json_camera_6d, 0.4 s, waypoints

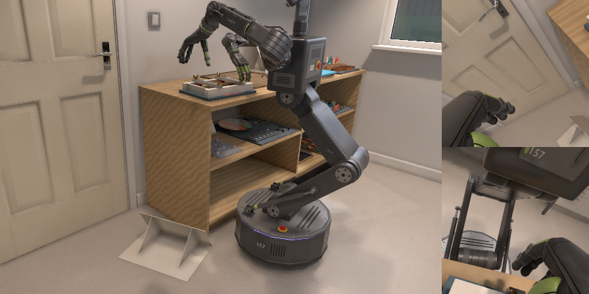R 126 -385 1902, 9 90 43, 50 34 -80, 31, tips 16 43 122, 21 89 126, 4 90 126, -13 55 121, -28 90 109. L -100 -350 1407, -3 93 36, 83 23 -50, 96, tips 15 12 123, 21 -106 124, 4 -106 125, -13 -107 122, -28 -104 102. Base. Camera 1254, 3 -93 -37
{"right": {"position": [0.126, -0.385, 1.902], "rotation": [0.864, -0.289, 0.412, 0.495, 0.336, -0.801], "gripper": 0.031, "thumb": [0.016, 0.043, 0.122], "index": [0.021, 0.089, 0.126], "middle": [0.004, 0.090, 0.126], "ring": [-0.013, 0.055, 0.121], "little": [-0.028, 0.090, 0.109]}, "left": {"position": [-0.100, -0.350, 1.407], "rotation": [0.551, -0.287, 0.783, 0.833, 0.228, -0.503], "gripper": 0.096, "thumb": [0.015, 0.012, 0.123], "index": [0.021, -0.106, 0.124], "middle": [0.004, -0.106, 0.125], "ring": [-0.013, -0.107, 0.122], "little": [-0.028, -0.104, 0.102]}, "base": [0.000, 0.000, 0.000]}

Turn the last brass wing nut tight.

{"right": {"position": [0.128, -0.384, 1.898], "rotation": [0.970, -0.178, 0.163, 0.219, 0.368, -0.903], "gripper": 0.022, "thumb": [0.017, 0.047, 0.122], "index": [0.021, 0.089, 0.126], "middle": [0.004, 0.090, 0.126], "ring": [-0.011, 0.046, 0.116], "little": [-0.028, 0.091, 0.109]}, "left": {"position": [-0.100, -0.350, 1.406], "rotation": [0.551, -0.287, 0.784, 0.834, 0.229, -0.503], "gripper": 0.096, "thumb": [0.015, 0.012, 0.123], "index": [0.021, -0.106, 0.124], "middle": [0.004, -0.106, 0.125], "ring": [-0.013, -0.107, 0.122], "little": [-0.028, -0.104, 0.102]}, "base": [0.000, 0.000, 0.000]}
